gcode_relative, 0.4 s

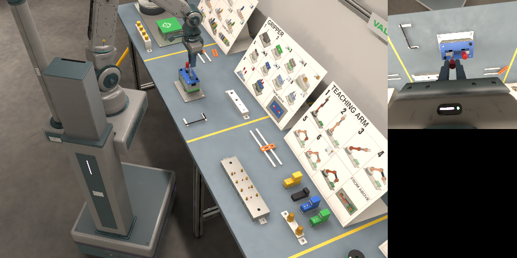R 273 -309 167, 1 0 -100, 82 57 0, 14. Base. Camera -986 -585 1160, 66 14 -74, 21 -98 0

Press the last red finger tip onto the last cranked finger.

G91 G1 X-2.5 Y5.2 Z-3.6 A0.0 B0.0 C0.0 S0.0
